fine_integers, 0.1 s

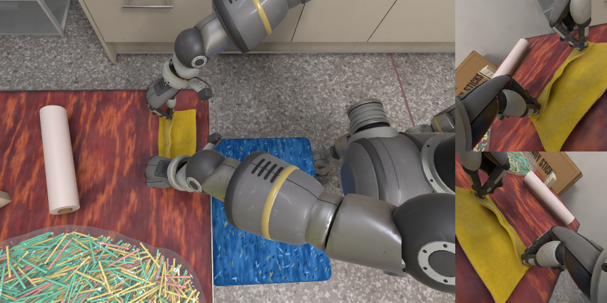R 751 -159 598, -6 -1 -100, 94 32 -6, 0, tips 13 36 106, 21 39 104, 5 45 107, -9 36 47, -18 35 43. L 748 -4 598, 5 -4 -100, -95 30 -6, 0, tips 12 -35 105, 19 -37 104, 5 -44 106, -8 -36 47, -18 -35 43. Camera 642 172 1194, -5 -36 -93, -100 4 4
75077,-15903,59798,-17984,-25173,677,0,1327,3576,10555,2053,3883,10442,543,4510,10740,-885,3583,4707,-1830,3483,4277,74815,-387,59845,-18539,25169,-955,0,1161,-3484,10546,1949,-3730,10389,483,-4429,10642,-836,-3595,4716,-1805,-3480,4279

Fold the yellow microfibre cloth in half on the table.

75055,-15910,59733,-17995,-25165,682,0,1365,4805,10106,1877,3617,10324,497,3730,10283,-903,3603,4683,-1775,3410,4355,74779,-443,59821,-18546,25175,-949,59,1391,-4675,10068,1866,-3634,10310,483,-3829,10292,-841,-3606,4762,-1772,-3479,4279
